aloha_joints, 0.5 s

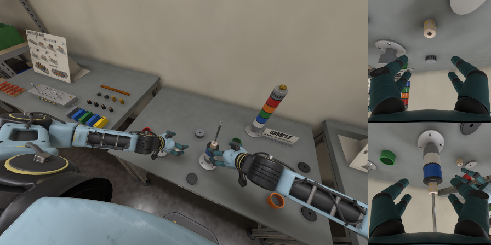R joints 56 43 -87 127 28 -59 -38, 423 -1 198, 49 46 -74, -66 75 2, 79, tips 18 -47 131, 19 48 131, -19 48 131, -19 -48 131. L joints 37 72 -82 123 9 -34 -27, 434 206 105, 61 -29 -73, 43 90 0, 81, tips 18 48 131, 19 -48 131, -19 -48 131, -19 48 131. Torso joints 753. Base. Camera 122 32 707, 57 26 -78, 41 -91 0
[0.639, 1.252, -1.429, 2.143, 0.150, -0.601, -0.478, 0.72, 0.018, 0.048, 0.131, 0.019, -0.048, 0.131, -0.019, -0.048, 0.131, -0.019, 0.048, 0.131, 0.985, 0.747, -1.511, 2.217, 0.482, -1.026, -0.664, 0.71, 0.018, -0.047, 0.131, 0.019, 0.048, 0.131, -0.019, 0.048, 0.131, -0.019, -0.048, 0.131, 0.753, 0.000, 0.000, 0.000]

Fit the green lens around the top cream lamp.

[0.640, 1.251, -1.429, 2.143, 0.151, -0.603, -0.479, 0.72, 0.018, 0.048, 0.131, 0.019, -0.048, 0.130, -0.019, -0.047, 0.131, -0.019, 0.047, 0.131, 0.956, 0.912, -1.490, 2.145, 0.492, -0.883, -0.683, 0.71, 0.018, -0.048, 0.131, 0.019, 0.048, 0.131, -0.019, 0.048, 0.131, -0.019, -0.048, 0.131, 0.753, 0.000, 0.000, 0.000]
